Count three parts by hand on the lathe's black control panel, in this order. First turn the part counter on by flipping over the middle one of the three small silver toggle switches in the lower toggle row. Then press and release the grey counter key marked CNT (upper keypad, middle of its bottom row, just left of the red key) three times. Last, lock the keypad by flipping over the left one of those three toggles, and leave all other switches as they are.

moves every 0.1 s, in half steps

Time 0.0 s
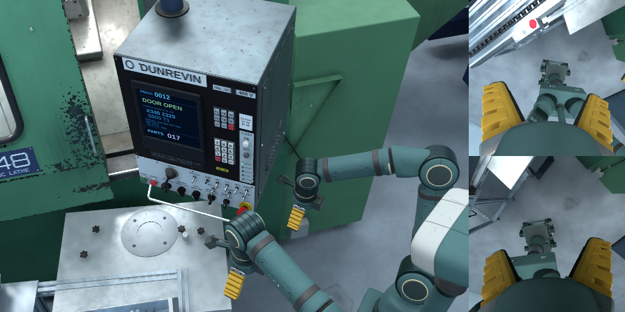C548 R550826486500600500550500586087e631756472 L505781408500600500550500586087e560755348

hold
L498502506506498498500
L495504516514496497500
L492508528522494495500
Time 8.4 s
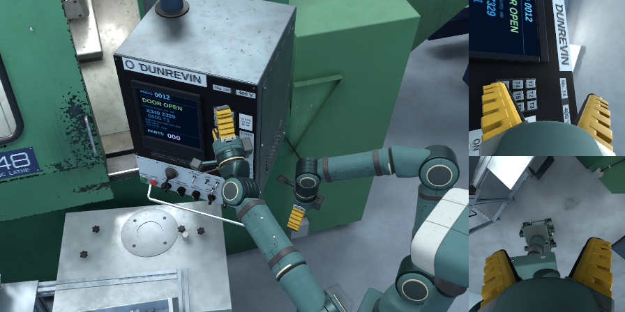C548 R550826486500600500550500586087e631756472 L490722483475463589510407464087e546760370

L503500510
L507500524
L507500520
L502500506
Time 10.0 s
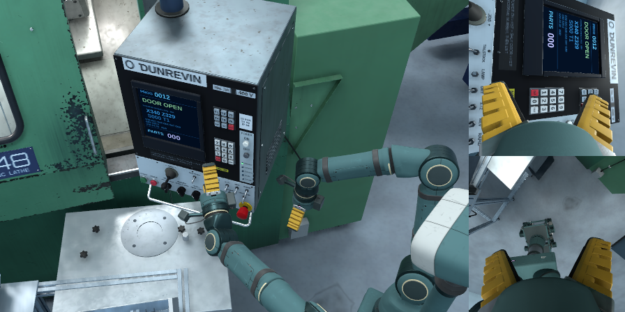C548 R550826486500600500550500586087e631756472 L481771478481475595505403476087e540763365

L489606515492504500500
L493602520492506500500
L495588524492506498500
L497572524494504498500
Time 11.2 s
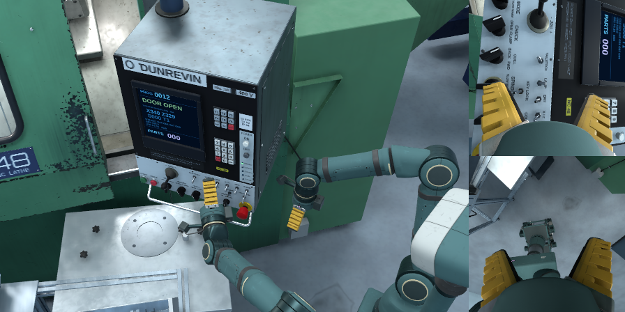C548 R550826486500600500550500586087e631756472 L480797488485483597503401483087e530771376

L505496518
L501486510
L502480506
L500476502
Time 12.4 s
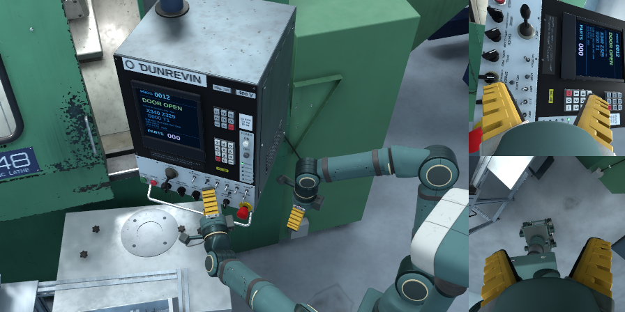C548 R550826486500600500550500586087e631756472 L480791475480483596503401483087e536765366

L513494411500484500500
L508496422500486500500
L506498438500488500500
L504498466
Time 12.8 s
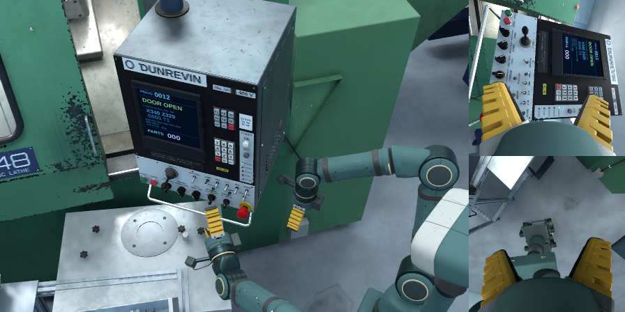C548 R550826486500600500550500586087e631756472 L482790456469483593505402483087e546760354

L503500490
hold
hold
hold
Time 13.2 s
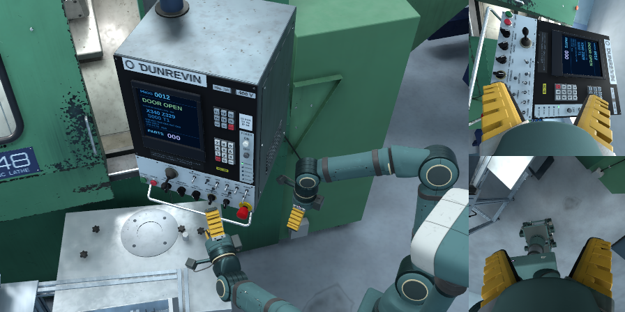C548 R550826486500600500550500586087e631756472 L482790456469483593505402483087e546759353

hold
hold
hold
hold
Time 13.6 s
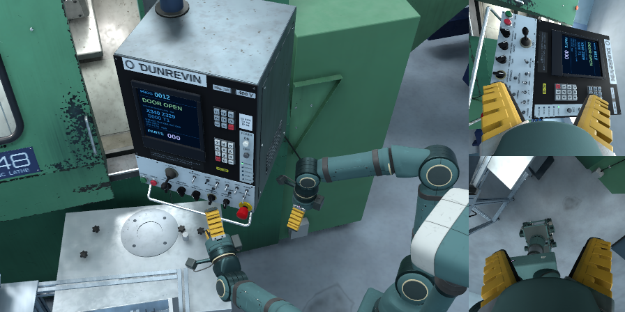C548 R550826486500600500550500586087e631756472 L482790456469483593505402483087e546759353

hold
hold
hold
hold
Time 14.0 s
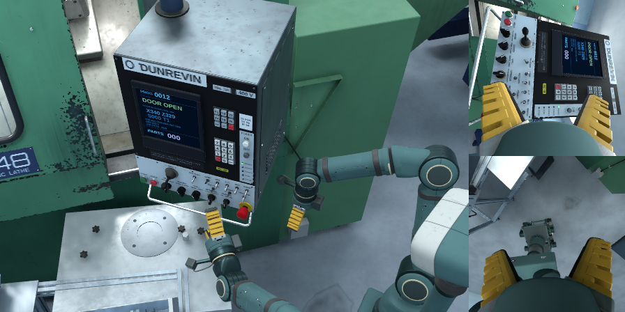C548 R550826486500600500550500586087e631756472 L482790456469483593505402483087e546759353

done
